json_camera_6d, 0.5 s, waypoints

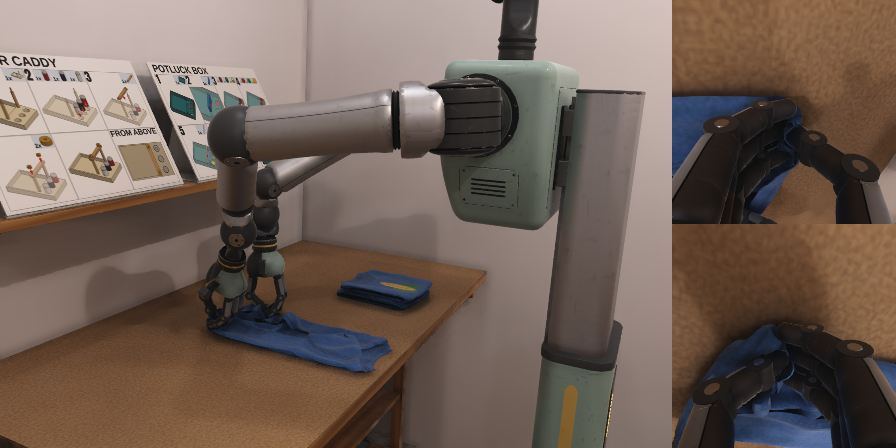R -166 207 1482, 2 99 15, 100 -2 -3, 0, tips 0 -6 142, 23 4 144, 0 12 147, -23 4 144. L -270 212 1391, -28 84 46, -83 -45 31, 0, tips 0 10 144, 23 0 145, 0 -8 148, -23 0 145. Base. Camera 1363, 4 -97 -22
{"right": {"position": [-0.166, 0.207, 1.482], "rotation": [0.025, -0.152, 0.988, 0.999, -0.019, -0.028], "gripper": 0.000, "thumb": [0.000, -0.006, 0.142], "index": [0.023, 0.004, 0.144], "middle": [0.000, 0.012, 0.147], "ring": [-0.023, 0.004, 0.144]}, "left": {"position": [-0.270, 0.212, 1.391], "rotation": [-0.472, 0.297, -0.830, -0.835, -0.453, 0.312], "gripper": 0.000, "thumb": [0.000, 0.010, 0.144], "index": [0.023, 0.000, 0.145], "middle": [0.000, -0.008, 0.148], "ring": [-0.023, 0.000, 0.145]}, "base": [0.000, 0.000, 0.000]}

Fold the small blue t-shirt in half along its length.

{"right": {"position": [-0.168, 0.192, 1.481], "rotation": [0.034, -0.147, 0.989, 0.999, 0.020, -0.031], "gripper": 0.000, "thumb": [0.000, 0.001, 0.139], "index": [0.023, 0.003, 0.144], "middle": [0.000, 0.003, 0.144], "ring": [-0.023, 0.003, 0.144]}, "left": {"position": [-0.270, 0.212, 1.391], "rotation": [-0.472, 0.297, -0.830, -0.835, -0.453, 0.312], "gripper": 0.000, "thumb": [0.000, 0.006, 0.142], "index": [0.023, 0.001, 0.145], "middle": [0.000, -0.001, 0.145], "ring": [-0.023, 0.002, 0.145]}, "base": [0.000, 0.000, 0.000]}
